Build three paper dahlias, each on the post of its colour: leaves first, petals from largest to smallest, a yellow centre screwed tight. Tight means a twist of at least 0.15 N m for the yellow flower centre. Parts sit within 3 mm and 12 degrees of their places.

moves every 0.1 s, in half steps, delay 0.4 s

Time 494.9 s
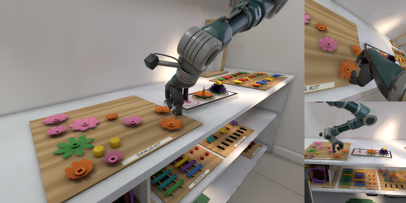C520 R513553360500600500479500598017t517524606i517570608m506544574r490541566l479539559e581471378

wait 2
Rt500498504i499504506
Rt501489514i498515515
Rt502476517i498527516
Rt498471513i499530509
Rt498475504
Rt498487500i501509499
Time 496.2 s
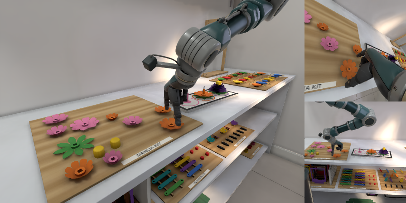C520 R512554360500600500479500598070t516490624i515606624m506544574r490541566l479539559e580472378

R499506497t500508502i500495502
R499508497t500518501i500486503m500500498r500500498l500500499
R499510497t500502500i500495500m499500500r500499500l500499500
R499510497t500509501i500488502m500500499r500500499l500500499
R499508497t500493499i500505498m500500501r500500501l500500501
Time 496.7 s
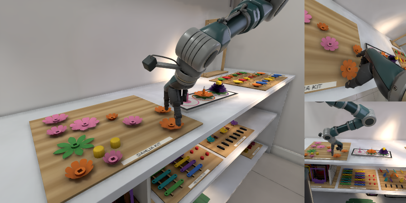C520 R512554360500600500479500598062t515496624i515601625m506544574r490541566l479539559e580472377

R499508497i500503499
R501510498
R502510496
R502508496
R501508498
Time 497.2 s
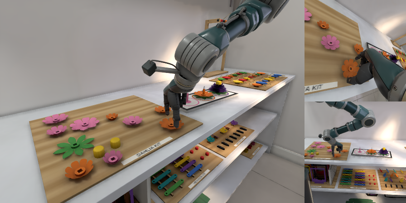C520 R512557360500600500479500598050t515503625i515592626m506544574r490540565l479539559e580474377

R501508498
R501508498
R502508496
R500506496
R499504497
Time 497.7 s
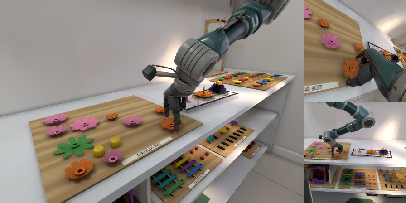C520 R512559360500600500479500598056t515499624i515595626m506544574r490540566l479539560e579475376

hold
R501502498
hold
hold
hold
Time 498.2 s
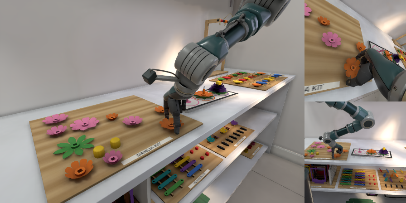C520 R512561360500600500479500598056t515499624i515595626m506544574r490540566l479539560e579476376

Rt500505500i500496500
hold
Rt500505500i500496500
Rt500505500i500496500
Rt500505500i500495500
Rt500505500i500495500
Rt500505500i500495500
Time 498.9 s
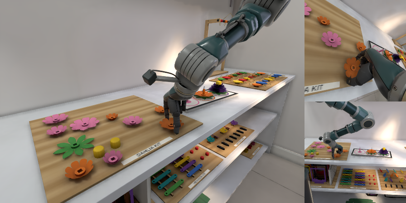C520 R512561360500600500479500598050t515503624i515592625m506544574r490540566l479539560e579476376

Rt499500500i500495500
Rt500501500i500498500
Rt500504500i500496500m500500498r500500498l500500498
Rm500500497r500500497
Rt500505500i500496500m500500497l501500497
Rt500505500i500495500m500500497r500500497
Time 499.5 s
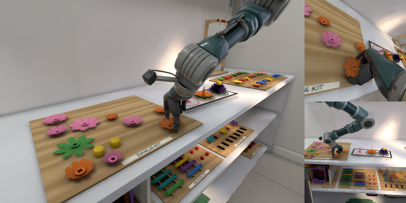C520 R512561360500600500479500598043t515508624i515587625m506544574r490540566l479539560e579476376

Rm500500497l500501498
Rr500501498
Rl500501499
hold
hold
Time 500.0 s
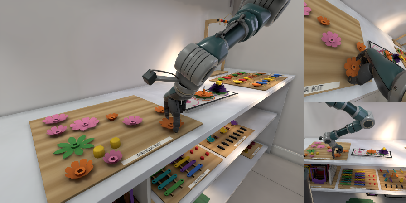C520 R512561360500600500479500598041t515509624i515586625m506544569r490540562l479540556e579476376

R499498497
R499496497
R499494497
R501488498
R501478498
R502470501
R508460510e511466514
R516454523
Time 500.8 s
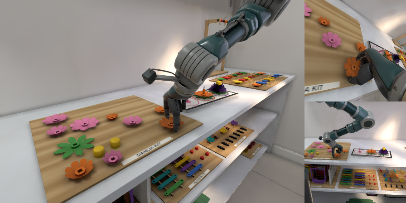C520 R512560360500600500479500598041t515509624i515586625m506544569r490541561l479540555e579475376

R528452539
R541454556501502498500
R546460564
R548468568
R551478571
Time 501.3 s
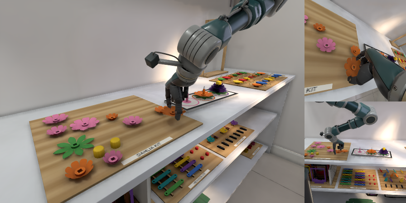C520 R515550365500600500479500598041t515509624i515586625m506544569r490541561l479540555e584465379

R552486574
R552492574
R554496575
R553498577501500498500
R551498576
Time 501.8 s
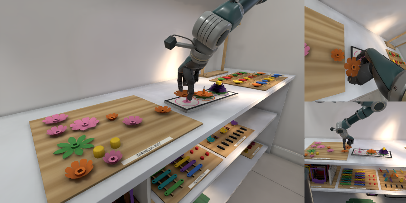C520 R529543384501600500480500598041t515509624i515586625m506544569r490541561l479540555e596443379

R552498574
R552500574
R551500571
R547500567
R540504557501500498500
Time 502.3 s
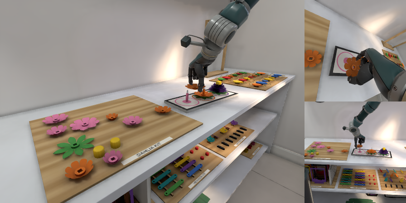C520 R542542403501600500480500598041t515509624i515586625m506544569r490541561l479540555e600432377

R535508549
R527508538
R522506530
R513504519
R507502510
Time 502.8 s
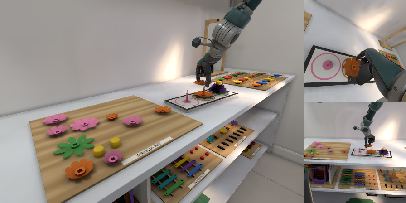C520 R554543421502600500480500598041t515509624i515586625m506544569r490541561l479540555e602427376

R503500503
hold
hold
hold
hold
